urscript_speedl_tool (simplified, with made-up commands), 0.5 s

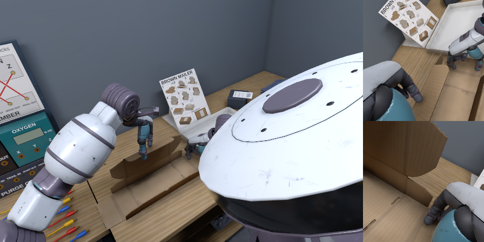R 0 786 787, -14 98 -14, -70 0 71, 47, tips 22 11 152, 22 103 154, 9 54 91. L -177 563 640, -1 97 -23, -5 -23 -97, 49, tips 21 -11 153, 22 -106 154, 9 -54 93. Base. Camera 808, -5 57 82, 100 9 0

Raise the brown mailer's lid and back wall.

right: speedl(in_tool([0.000, 0.000, 0.000, 0.00, 0.00, 0.00]), a=5)
right: rq_move(155)
right: set_thumb([0.000, 0.000, 0.000])
right: set_index([0.000, 0.000, 0.000])
right: set_middle([0.000, 0.000, 0.000])
left: speedl(in_tool([-0.208, -0.037, -0.028, -0.02, 0.03, -0.11]), a=5)
left: rq_move(150)
left: set_thumb([0.000, 0.000, 0.000])
left: set_index([0.000, 0.002, 0.001])
left: set_middle([0.000, 0.000, 0.000])
set_base([0.000, 0.000, 0.000])
